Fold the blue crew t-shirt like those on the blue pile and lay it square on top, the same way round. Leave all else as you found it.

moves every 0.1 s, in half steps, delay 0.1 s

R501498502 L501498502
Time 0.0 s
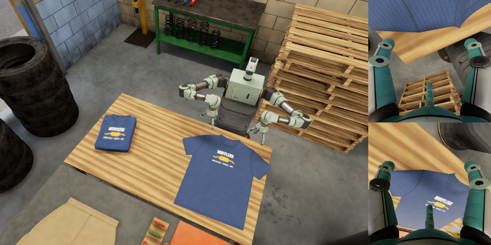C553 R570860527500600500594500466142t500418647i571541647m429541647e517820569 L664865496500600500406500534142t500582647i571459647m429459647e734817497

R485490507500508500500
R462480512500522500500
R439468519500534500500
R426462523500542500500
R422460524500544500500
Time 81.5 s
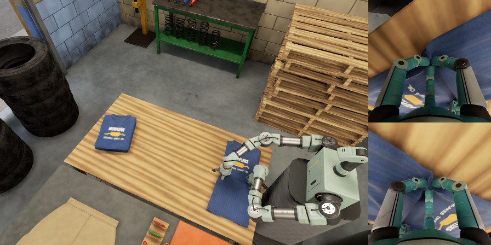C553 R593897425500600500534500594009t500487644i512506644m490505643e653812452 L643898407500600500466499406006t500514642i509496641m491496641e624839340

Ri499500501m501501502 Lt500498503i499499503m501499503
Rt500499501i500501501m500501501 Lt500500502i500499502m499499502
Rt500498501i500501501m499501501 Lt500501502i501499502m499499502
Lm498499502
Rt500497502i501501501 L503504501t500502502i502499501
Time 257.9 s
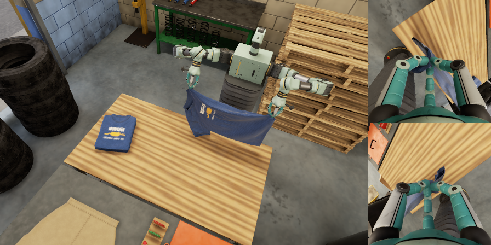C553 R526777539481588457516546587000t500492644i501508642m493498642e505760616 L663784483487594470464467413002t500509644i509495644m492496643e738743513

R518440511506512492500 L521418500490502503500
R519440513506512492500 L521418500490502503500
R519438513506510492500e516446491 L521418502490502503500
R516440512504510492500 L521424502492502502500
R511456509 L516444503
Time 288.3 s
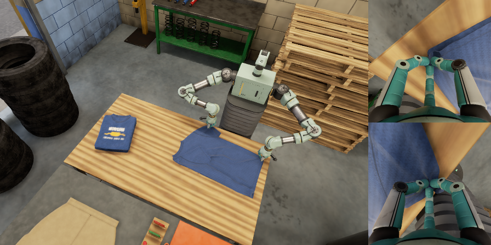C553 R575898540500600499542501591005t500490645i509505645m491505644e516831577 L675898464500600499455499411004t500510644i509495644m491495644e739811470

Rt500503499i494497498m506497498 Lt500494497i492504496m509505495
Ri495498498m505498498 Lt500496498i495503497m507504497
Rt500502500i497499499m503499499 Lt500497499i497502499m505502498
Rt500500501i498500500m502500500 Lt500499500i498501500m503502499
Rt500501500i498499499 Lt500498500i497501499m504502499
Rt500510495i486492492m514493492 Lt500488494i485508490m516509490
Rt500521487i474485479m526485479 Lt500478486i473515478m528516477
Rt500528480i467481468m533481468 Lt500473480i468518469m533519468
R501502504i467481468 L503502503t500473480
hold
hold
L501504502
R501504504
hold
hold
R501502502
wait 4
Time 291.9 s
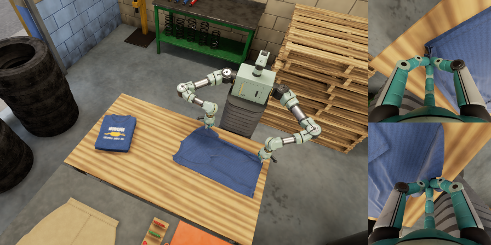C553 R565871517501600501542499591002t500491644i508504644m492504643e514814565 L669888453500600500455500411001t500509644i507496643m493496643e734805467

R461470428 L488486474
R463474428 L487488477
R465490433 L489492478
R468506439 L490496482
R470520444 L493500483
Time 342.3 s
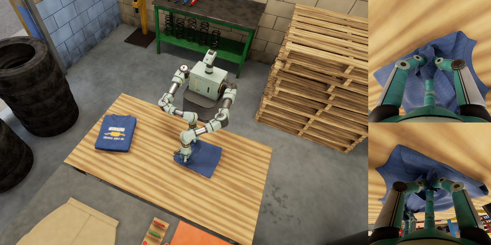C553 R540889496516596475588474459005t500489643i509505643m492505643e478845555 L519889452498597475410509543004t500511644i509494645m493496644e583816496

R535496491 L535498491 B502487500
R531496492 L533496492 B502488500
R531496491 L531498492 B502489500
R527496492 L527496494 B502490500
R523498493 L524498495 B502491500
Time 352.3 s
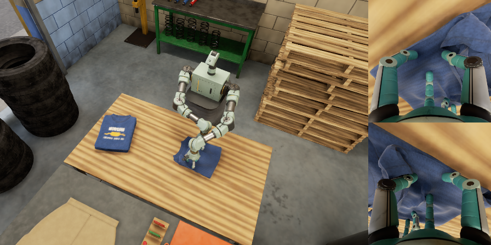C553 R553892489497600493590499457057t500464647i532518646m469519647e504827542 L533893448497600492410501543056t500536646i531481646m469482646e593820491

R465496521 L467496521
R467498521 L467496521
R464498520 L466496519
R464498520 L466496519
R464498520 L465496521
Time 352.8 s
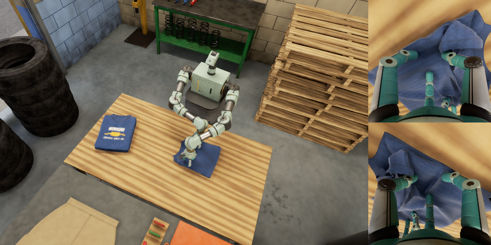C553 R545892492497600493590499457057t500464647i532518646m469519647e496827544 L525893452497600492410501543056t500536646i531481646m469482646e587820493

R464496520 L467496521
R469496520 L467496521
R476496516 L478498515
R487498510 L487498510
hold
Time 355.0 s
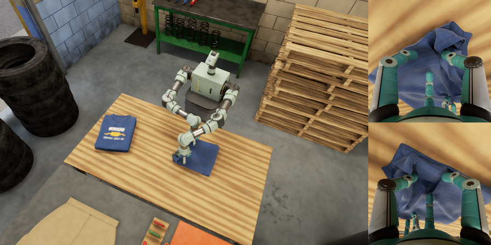C553 R536889497503600491589493456057t500464647i532518646m469518647e482827550 L516890456502600491410506544056t500536646i531481646m469482646e575819498

R466498519499498496500m499500500 L467498521497500497500
R464496520 L467498521
R465496521499500496500 L467498521499500496500
R466496519 L469496520
R476498516 L478496517
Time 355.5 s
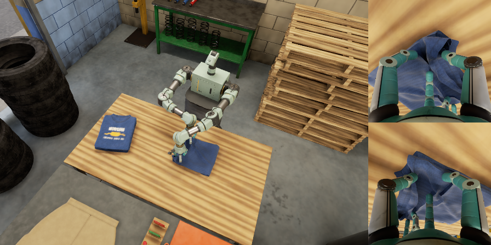C553 R529889500506599490590491456057t500464647i532518646m469518647e475827554 L509890459504599490410509543056t500536646i531481646m469482646e566821503

L489496512
hold
R501498502
hold
hold
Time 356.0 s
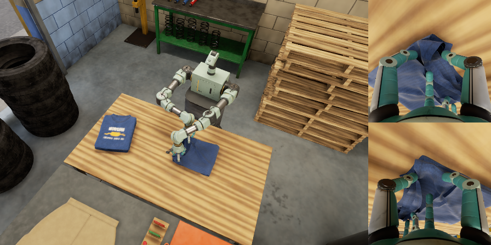C553 R527889501506599491589491456057t500464647i532518646m468518647e473827555 L507890460505599490410509543056t500536646i531481646m469482646e563821505

hold
hold
L506498505
R502498499
L508498504
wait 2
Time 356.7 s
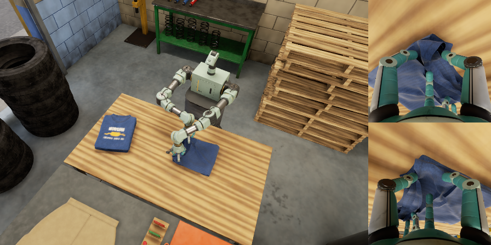C553 R527889501506599491589491456057t500464647i532518646m468518647e473827555 L507890460505599490410509543056t500536646i531481646m469482646e564821504

L504496505
hold
hold
R503504501502500506500 L506504506500500508500
R501510502502500514500 L507510510502500518500
R494512506503500516500 L500510515502500520500
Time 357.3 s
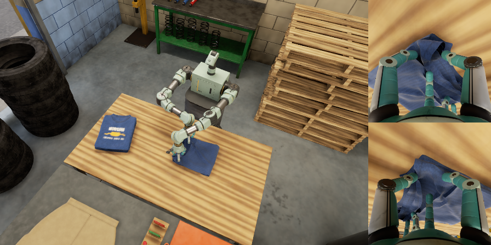C553 R527891501502600492590494456057t500464647i532518646m468518647e474827554 L508891460500599490410504543056t500536646i531481646m469482646e567821502

R485508511502500514500 L489506518501500516500
R476504516503500510500 L477502520502502512500
R470500520 L469500522501502510500
R469500520502500506500 L469500522500502508500
R468500518502500506500 L471500522500500508500
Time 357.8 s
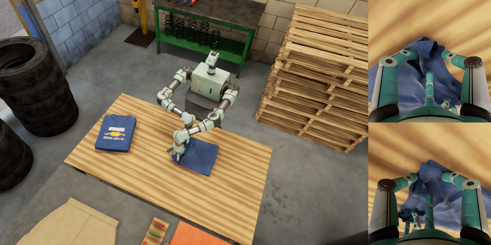C553 R522892503496600493590500456057t500464647i532518646m468518647e473826555 L503892464492599491410497544056t500536646i531481646m469482646e571822500

R470502518502500508500 L473500521500500508500
R470500518 L473500521500500508500
R472500517 L473500521502500508500
R472498517501500502500 L473498521
R472498517 L474498518501500504500
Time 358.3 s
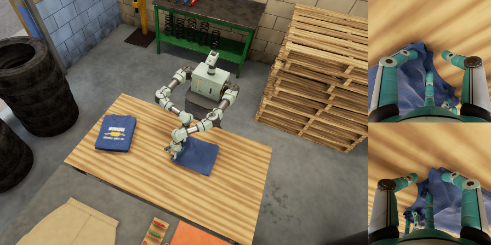C553 R516892506493600494590503456057t500464647i532518646m468518647e469825557 L497892467487599492411492544056t500536646i531481646m469482646e568823501

R472496517 L474498518501500504500
R474496518 L474498518
R474496518 L476498516501500504500
R474498518 L474498517
R474498517 L476498516
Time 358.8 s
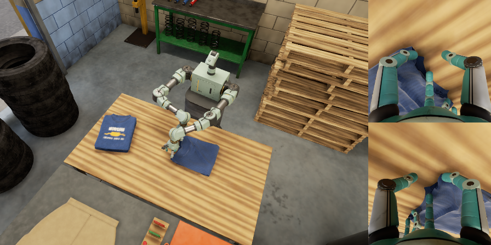C553 R511892509493600494590504456057t500464647i532518646m468518647e465824561 L491892470485599492411490544056t500536646i531481646m469482646e564824504

R481498512 L483496514501500502500
hold
hold
hold
hold
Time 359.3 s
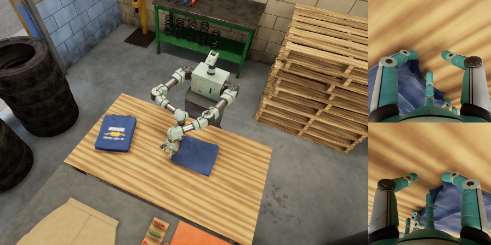C553 R509892511493600494590504456057t500464647i532518646m468518647e462824562 L489892471485599493411489544056t500536646i531481646m469482646e561825506

hold
R515472493 L517472495
R529452485501500497500 L533452484497500499500
R554446473501500496500 L556446470498500494500
R573460465501500496500 L576460462497500490500
R586472459498500494500 L587474456498500488500
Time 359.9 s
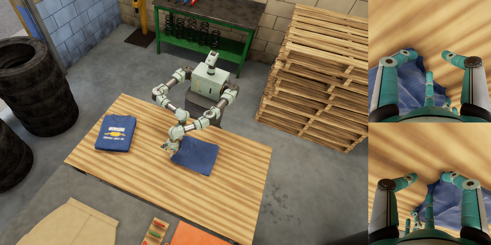C553 R515886507495600495590502456057t500464647i532518646m468518647e467820559 L495886467487599492411492544056t500536646i531481646m469482646e567819503

R591482457 L591480455498500488500
R591492457 L591490457500500487500
R590500459 L590500459
R589508462497500499500 L588508460501500491500
R583512464 L585512463500500492500
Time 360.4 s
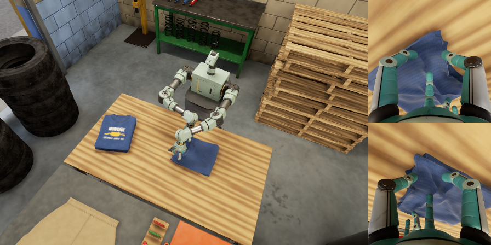C553 R531884499497600494590501456057t500464647i532518646m468518647e483821549 L511885459493599491410498544056t500536646i531481646m469482646e578816496

R564520472 L564520472
R541528483 L543528483
R524536490 L525536492
R515536495 L518536497
R519526494 L520524496
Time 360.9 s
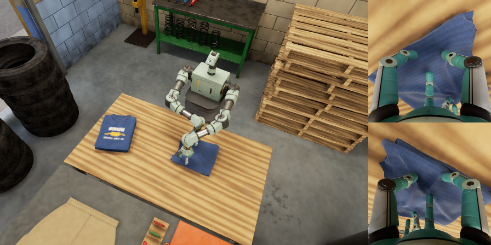C553 R541890494497600493590500456057t500464647i532518646m468518647e492825546 L522890453496600491410501544056t500536646i531481646m469482646e584819494

R525512492 L525512492
R530504489 L531502491
R532498488 L532498490
R532498488 L530498489
R530498489 L530498489
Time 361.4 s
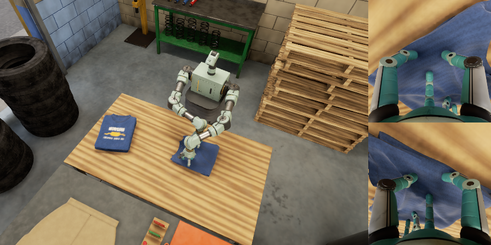C553 R547892491497600493590500456057t500464647i532518646m468518647e498827544 L528893451496600491410501544056t500536646i531481646m469482646e589819492

R530498489 L530498489
R527498487 L532498488
R530496489 L532498488
R530496489 L531498491
R523496493 L521496493
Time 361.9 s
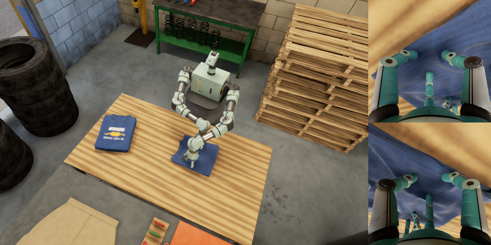C553 R553893489497600493590500456057t500464647i532518646m468518647e505827542 L534893448496600491410501544056t500536646i531481646m469482646e594819491

L514496498
hold
hold
hold
hold
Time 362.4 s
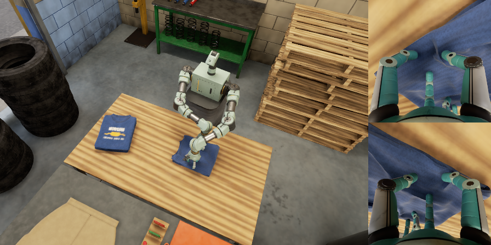C553 R555892488497600493590500456057t500464647i532518646m468518647e507827542 L535893447496600491410501544056t500536646i531481646m469482646e595819490

hold
L499496503
L497496503
hold
hold
hold
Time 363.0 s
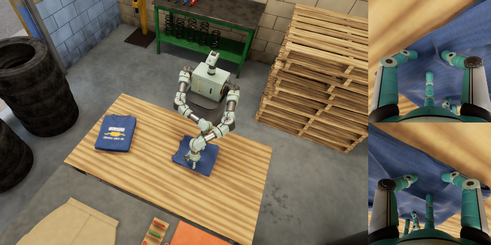C553 R555892488497600493590500456057t500464647i532518646m468518647e507827542 L535893447496600491410501544056t500536646i531481646m469482646e595819491

hold
R500502500 L503500501502498499500
R504506499501500497500 L504504499
R510506497 L511504496
R515502495 L515502495
R521500493499500498500 L521498493
R522498491 L523496493
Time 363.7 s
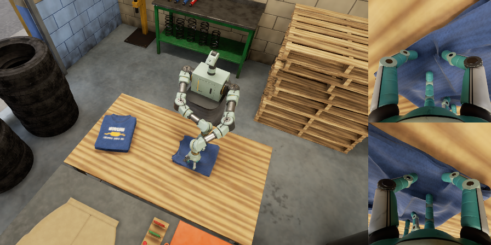C553 R556893487498600494590499456057t500464647i532518646m468517647e510828542 L536894446497600492410500543056t500536646i531481646m469482646e596820490

R522498491 L525496492
R522498491497500499500 L523496493
R523498493i499501501m501501500 L523498493
R521498493 L521496493
R515496495499500498500 L517496495
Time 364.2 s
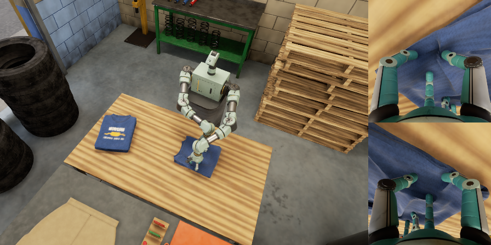C553 R561894485499600493590498456056t500464647i531518647m469518647e515828541 L541894444497600492410500544056t500536646i531481646m469482646e599820490

hold
hold
hold
Ri501500500
hold
Ri501501499
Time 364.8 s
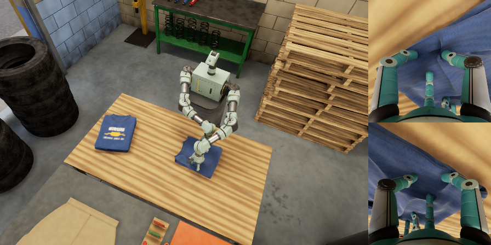C553 R563894484500600493590497456056t500464647i531518646m469518647e516828541 L543894443497600492410500543056t500536646i531481646m469482646e600820489

hold
R499498504
Ri501501500
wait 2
R495482506 L497482505
R494468506497500499500 L496468508
R490456507 L494456508
R485452511497500497500i500500501 L491452511497500499500
R463460524 L465458517
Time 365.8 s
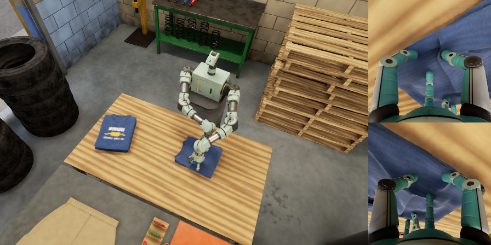C553 R562889484500600492590497456057t500464647i532519646m469518647e513825541 L542890444497600492410500543056t500536646i531481646m469482646e600816490

R440470537501498497500 L439468525497500499500
R423476549 L414478533496500499500
R416480553 L406482535495500497500
R423486549502500499500 L415488537
R433492542 L429492535497500497500
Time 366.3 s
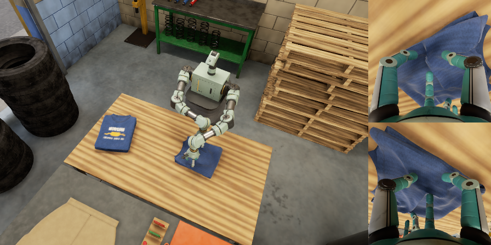C553 R550884491501600492590495457057t500464647i531518647m469518647e495822545 L529884448498599490410502543056t500536646i531481646m469482646e587815493

R442498535501500497500 L441498533497500497500
R445500532 L446500529
R445502532 L446502529499500496500
R448502529 L448500529499500496500
R461502523 L462500525
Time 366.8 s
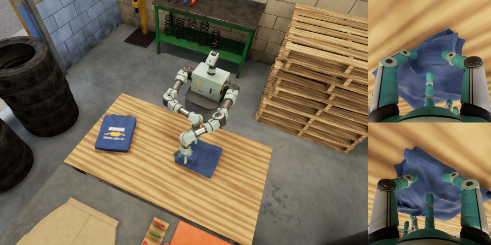C553 R538884498503600493590495457057t500464647i531518647m469518647e483822549 L517884453500599489410505543056t500536646i531481646m469482646e575816498

hold
L494498508
R501498502500500500500
hold
hold
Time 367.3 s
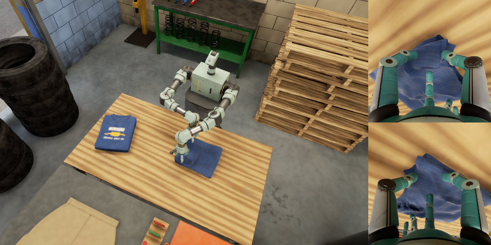C553 R534885499503600493590494457057t500464647i531518647m469518647e480823551 L513885455501599488410506543056t500536646i531481646m469482646e572817500

hold
hold
Lt500512500i488507500m512507500
hold
Li489507500m511506500
Lm505503500
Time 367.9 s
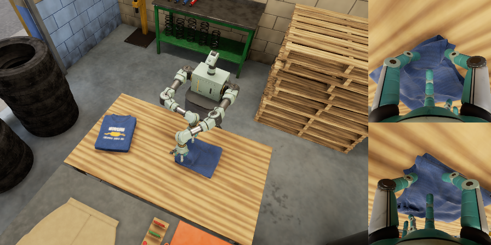C553 R534885499503600493590494457057t500464647i531518647m469518647e480823551 L513885455501599488410506543047t500547646i520488647m479488646e572817500

Li498502500
hold
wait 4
Rt500490500i492495500m508495500
Rt500488500i487492500m512492500
Rm511493500
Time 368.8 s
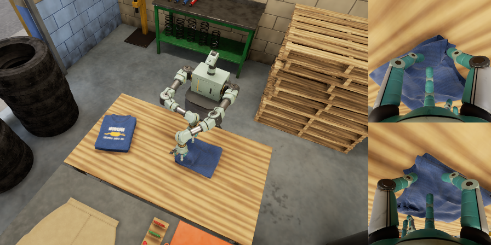C553 R534885499503600493590494457054t500458647i528516647m473516647e480823551 L513885455501599488410506543044t500548646i518490647m482489647e572817500

hold
Ri497498499
hold
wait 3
R509514501 L508516504
R516528499 L509532503
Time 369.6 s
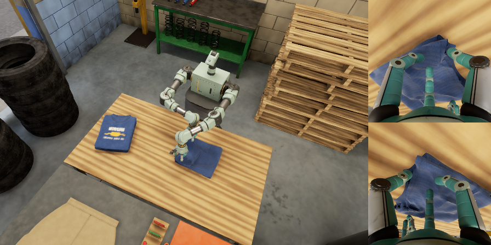C553 R534885499503600493590494457044t500452647i518510646m482511647e480823551 L513885455501599488410506543044t500548646i518490647m482489647e572817500

R518536498 L509540503
R512534498499500498500 L507536502
R504530501 L506530505
R501526502 L504526505
R499516503 L502516506
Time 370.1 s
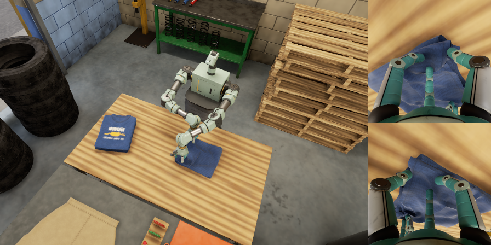C553 R536892499504600493590494457044t500452647i518510646m482511647e482828550 L514893455501599488410506543044t500548646i518490647m482489647e573821499

hold
hold
hold
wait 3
R501500502 L503500503
R501502502 L503502503
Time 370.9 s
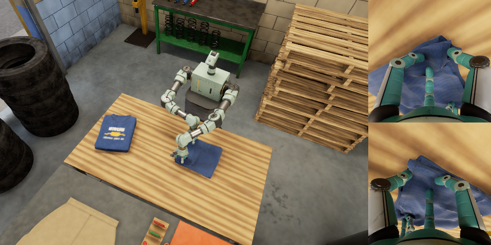C553 R536893499504600493590493457044t500452647i518510646m482511647e482829550 L514894455501599488410506543044t500548646i518490647m482489647e573822499

R501506502 L503504503
R501506502 L503506503
R501506502 L501506504
R501506502 L501506502
R501506502 L501506502
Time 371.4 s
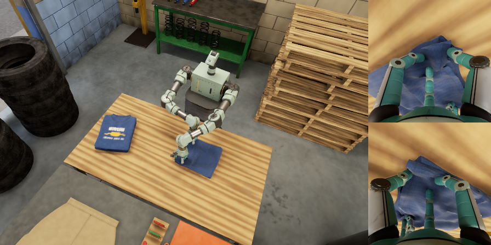C553 R537895499504600493590493457044t500452647i518510646m482511647e482830550 L514895455501599488410506543044t500548646i518490647m482489647e573823499

R501506502
R501506502
hold
L503502503
hold
hold
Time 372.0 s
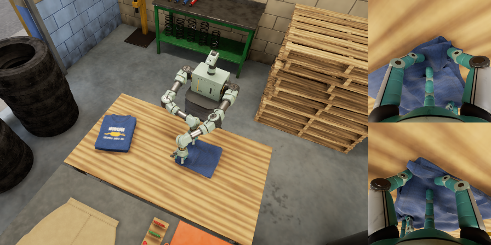C553 R537896499504600493590493457044t500452647i517510646m482510647e482831550 L514896455501599488410506543044t500548646i518490647m482489646e572823499

hold
R500480500501502502500 L503480501
R504462499 L503462497499500498500
R517460493499500496500 L516460491498498494500
R528472489495500491500 L528472489495498491500
R527486492 L529486491495500491500
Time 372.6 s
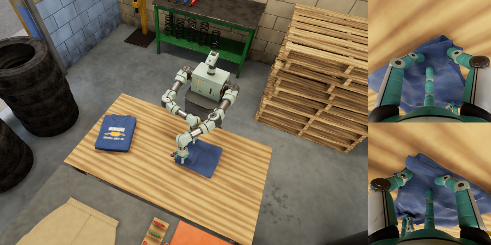C553 R539891497506599492589491456044t500452647i518510646m482510647e483828549 L516891453504599487410509543044t500548646i518490647m482489647e572820499

R517494495
R495498504501500502500 L496498508501500502500
R490500507
hold
hold
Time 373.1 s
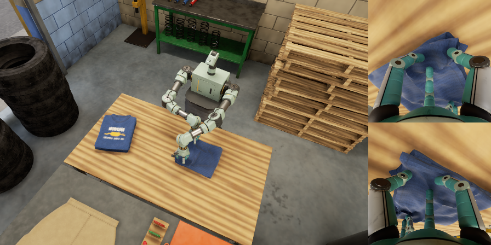C553 R539891497506599492589491456044t500452647i518510646m482510647e484828549 L516891453504599487410509543044t500548646i518490647m482489647e573820499

hold
Lt500517500
hold
Lt500515500
Lt500506500
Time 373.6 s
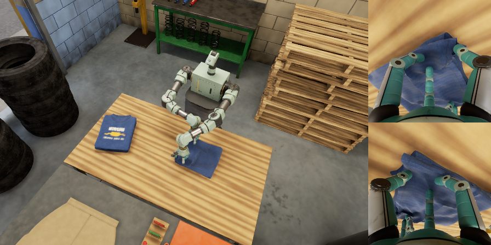C553 R539891497505600492590492456044t500452647i518510646m482510647e483828549 L516891453504599487410509543055t500565647i518490647m482489647e573820499

hold
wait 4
Rt500481500
hold
hold
hold
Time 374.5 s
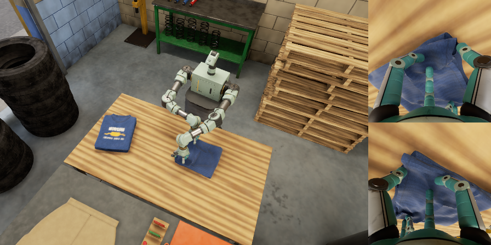C553 R539891497505600492589492456055t500435647i518510646m482510647e483828549 L516891453504599487410509543057t500567647i518490647m482489647e573820499

hold
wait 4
R503504501499500498500 L505504503
R504510499 L509510501497500499500
R508516498497500497500 L513516502497500497500
R508516498497498497500 L513516502
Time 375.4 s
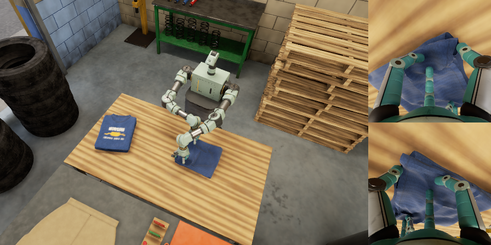C553 R539892497506599492589491456057t500433647i518510646m482510647e484829549 L517893453505599487410510543057t500567647i518490647m482489647e573821499

L511510503499502496500
R504504501
hold
hold
R501498502
hold
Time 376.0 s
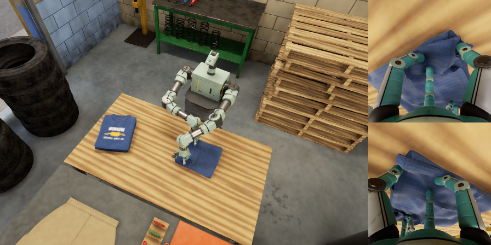C553 R540894496507599491590489457057t500433647i518510646m482510647e484831549 L518894453506599486411512543057t500567647i518490647m482489647e574821498

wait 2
R501500502 L501500504
R501502502 L501502504
R501506502 L503506503
R501506502 L503506503
R501508502 L503508503
R501506502 L503508503
R501506502
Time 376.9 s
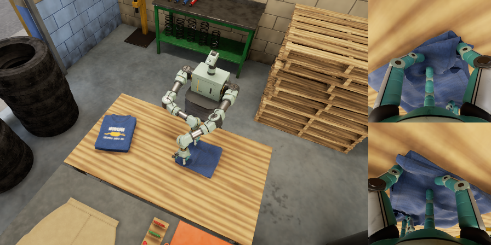C553 R540895496507599491590489457057t500433647i518510646m482510647e484832549 L518896453506599486411511543057t500567647i518490647m482489646e573822499

hold
R500504500
hold
hold
R501504502 L503506501
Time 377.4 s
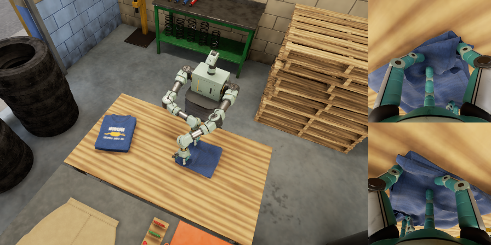C553 R540895496507599491590490457057t500433647i518510646m482510647e484832549 L518896453505599486411511543057t500567647i518490647m482489646e573823499

hold
hold
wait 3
Lt500485500
hold
hold
